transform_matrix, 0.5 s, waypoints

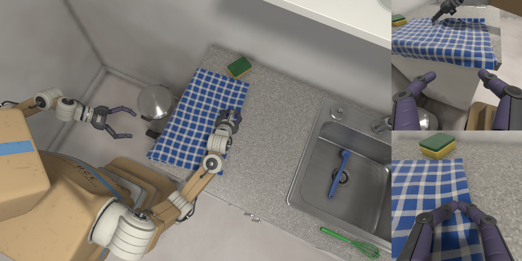R 575 -373 924, 82 0 -57, 0 -100 0, 0, tips 0 -5 146, 0 6 148. L 326 -30 975, 30 -83 -47, -94 -34 0, 72, tips 0 45 146, 0 -44 147. Camera 142 -389 1956, 27 12 -96, 43 -90 1
right matrix: 0.574 0.003 0.819 0.575 0.005 -1.000 0.001 -0.373 0.819 0.003 -0.574 0.924; gripper: 0.000; thumb: 0.000 -0.005 0.146; index: 0.000 0.006 0.148
left matrix: 0.158 -0.941 0.298 0.326 -0.446 -0.337 -0.829 -0.030 0.881 -0.002 -0.473 0.975; gripper: 0.072; thumb: 0.000 0.045 0.146; index: 0.000 -0.044 0.147

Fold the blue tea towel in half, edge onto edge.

right matrix: 0.576 0.019 0.817 0.575 0.010 -1.000 0.016 -0.376 0.817 -0.001 -0.576 0.922; thumb: 0.000 0.006 0.141; index: 0.000 -0.010 0.139
left matrix: 0.157 -0.941 0.298 0.326 -0.445 -0.337 -0.829 -0.029 0.881 -0.002 -0.472 0.975; gripper: 0.073
